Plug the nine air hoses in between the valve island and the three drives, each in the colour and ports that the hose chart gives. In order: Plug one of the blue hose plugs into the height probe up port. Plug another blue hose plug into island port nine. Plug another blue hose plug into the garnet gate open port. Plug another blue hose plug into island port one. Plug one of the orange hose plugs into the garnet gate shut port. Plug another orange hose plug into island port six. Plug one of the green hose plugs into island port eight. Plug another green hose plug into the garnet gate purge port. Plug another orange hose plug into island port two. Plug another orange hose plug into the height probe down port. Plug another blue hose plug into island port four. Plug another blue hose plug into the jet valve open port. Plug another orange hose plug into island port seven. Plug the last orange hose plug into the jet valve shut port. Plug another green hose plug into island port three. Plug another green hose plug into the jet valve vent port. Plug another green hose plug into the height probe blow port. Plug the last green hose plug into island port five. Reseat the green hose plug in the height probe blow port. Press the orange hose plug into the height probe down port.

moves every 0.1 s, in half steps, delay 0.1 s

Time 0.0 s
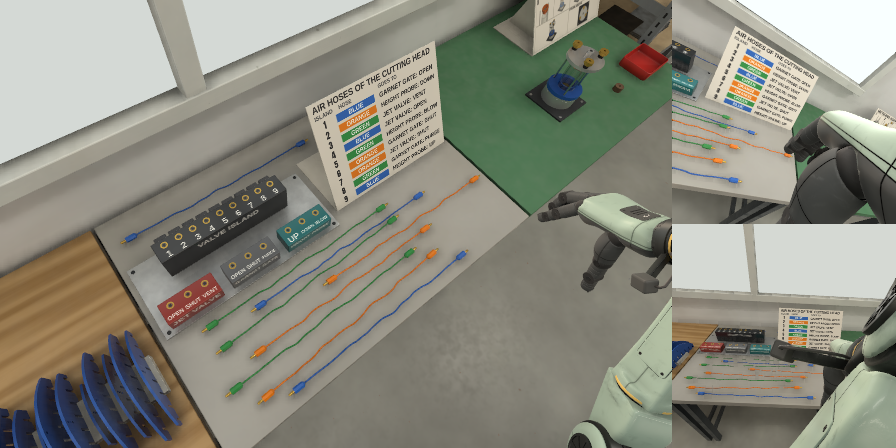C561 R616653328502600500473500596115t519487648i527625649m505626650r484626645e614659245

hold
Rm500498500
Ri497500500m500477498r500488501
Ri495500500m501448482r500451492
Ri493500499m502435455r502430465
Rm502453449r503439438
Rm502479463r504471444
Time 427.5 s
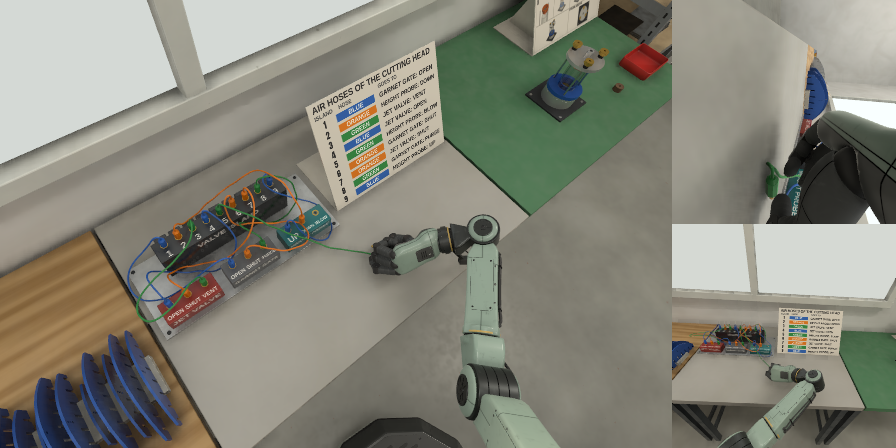C561 R545733361435556551434492425012t522534628i523578630m508553589r487548580e590701272

R502512501
hold
hold
hold
Rt500503500i500497500
Rt500505500i500496500
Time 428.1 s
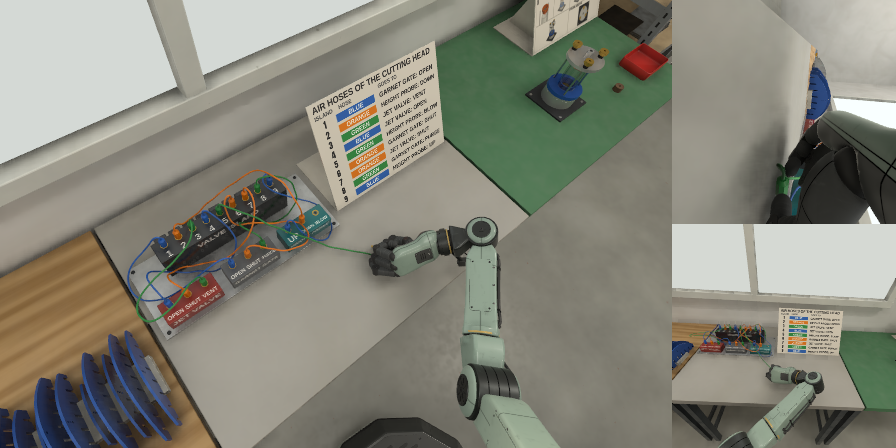C561 R546735361435556552434492426012t522534628i523578630m508553589r487548580e590701272

Ri500495500
Ri500495500
Ri500495500
Rt500501500i500495500
Rt500502500i500495500
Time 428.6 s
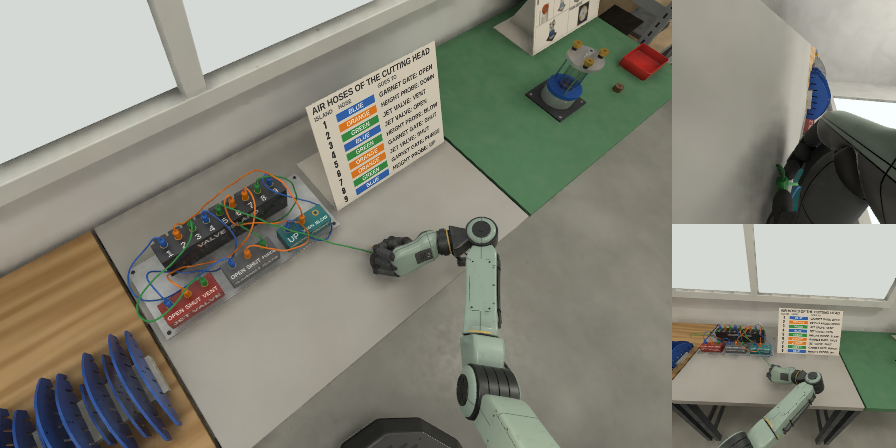C561 R546735361435556552434492426004t522539628i524571631m508553589r487548580e590701272

Rt500503500i500495500
Rt500501500i500498499
Rt501505498i501494497m500500498r500500498
Rt502509496i502491495m500499496r500500496
Rt502510496i502490495
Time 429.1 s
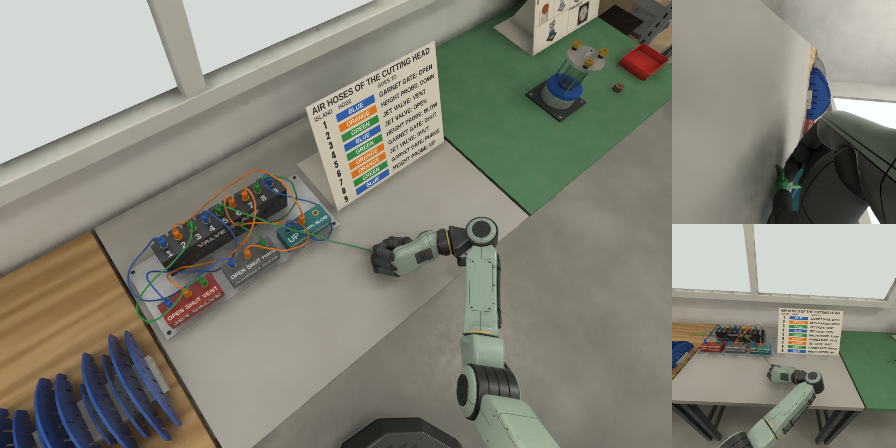C561 R546735361435556552434492426002t522540629i524569631m508553589r487548579e590701272

Rm500500496r500500496
Rm500500496r500500497
Rt501509496m500500496r500500497
Rm500500496r500501497
hold
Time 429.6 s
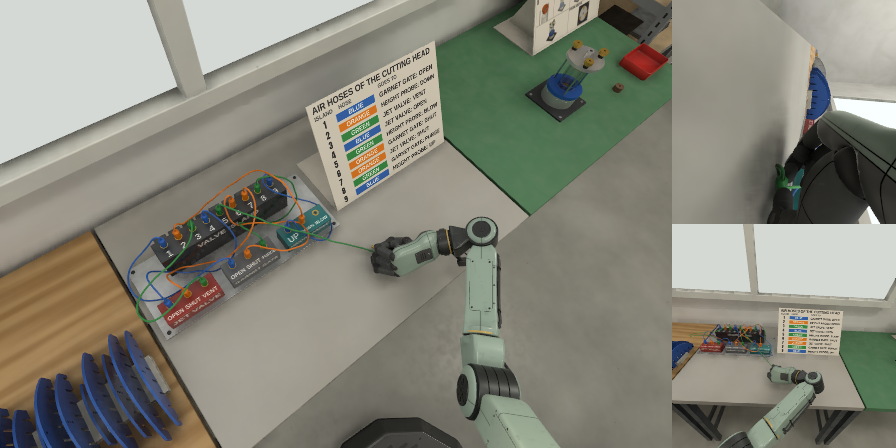C561 R546735361435556552434492425000t522541628i524568631m508552582r487548573e590701272

Ri502490495m500500496r500501497
hold
Rm500501497r500501497
R500502500
hold
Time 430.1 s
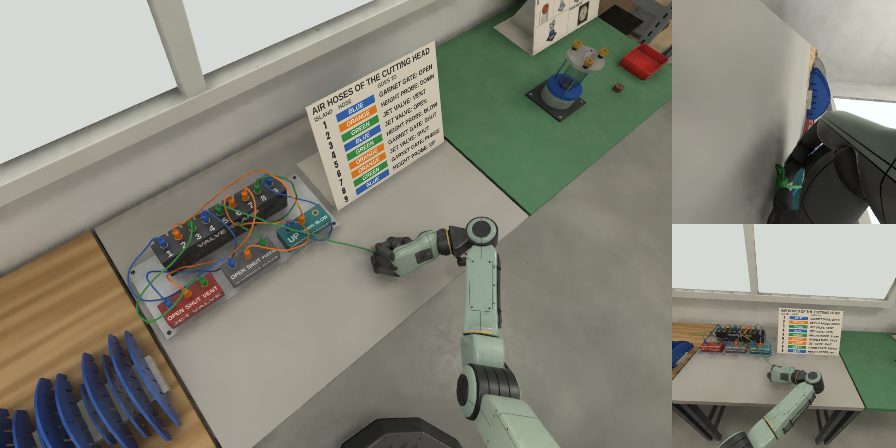C561 R546735361435556552434492425000t522541628i525568631m508552577r487550569e590701272

Rm500501499r500502499
R500500500
R500496500
R498488499
R498478499
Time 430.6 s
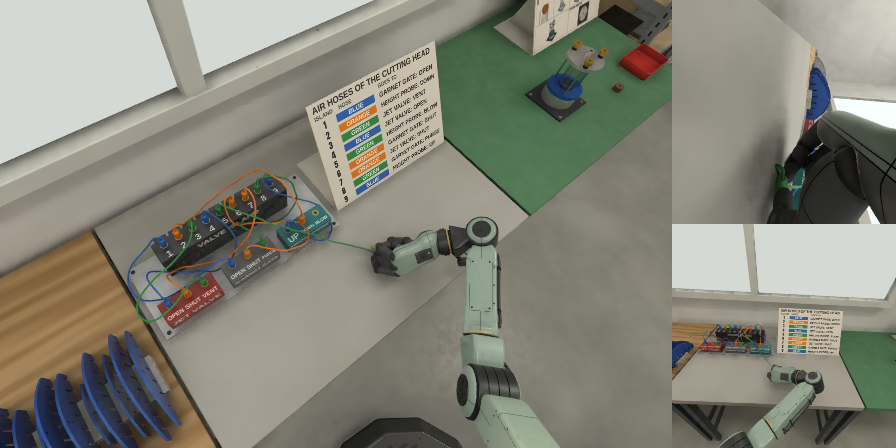C561 R546735361435556552434492426001t522541628i525568631m508554576r487552567e590701272

R500468500
R500462500
R500468500
hold
R500496500
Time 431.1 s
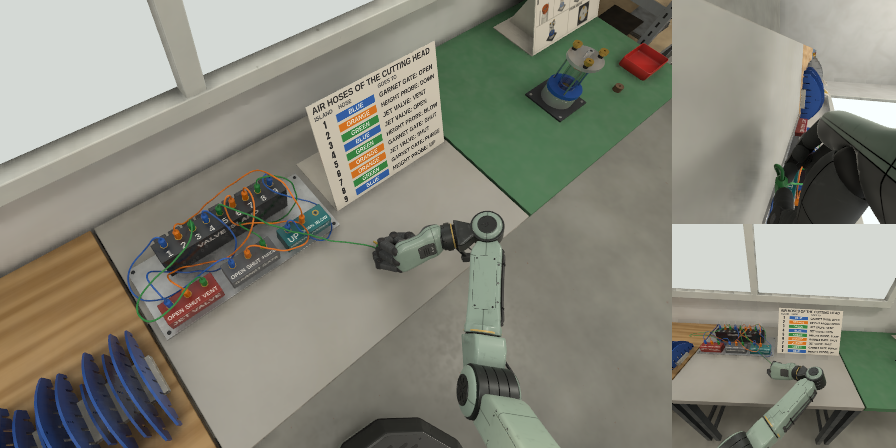C561 R546727361435556552434492426001t522541628i525568631m508554576r487552567e590701273

hold
hold
R500500500500516500500
R498498499500532500500
R501498496500536500500
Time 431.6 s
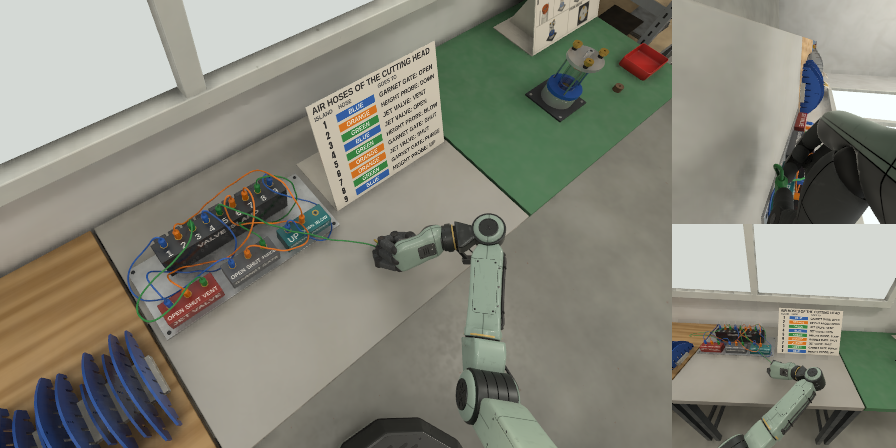C561 R546726362440556557428492431001t522541628i525568631m508554576r487552567e589702271

R502496497500536500500
R503498499502538501500
R503500499502538501500
R504498498502536501500
R506496499502536501500
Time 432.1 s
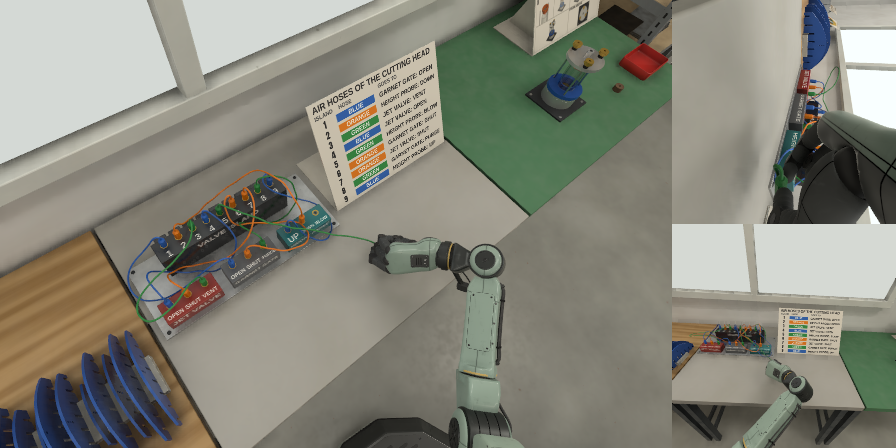C561 R548726362463556574408492461001t522541628i525568631m508554576r487552567e586711254

R506498499500536500500
R507500497500536500500
R508498498503538499500
R506498499503538499500
R506498499500536500500
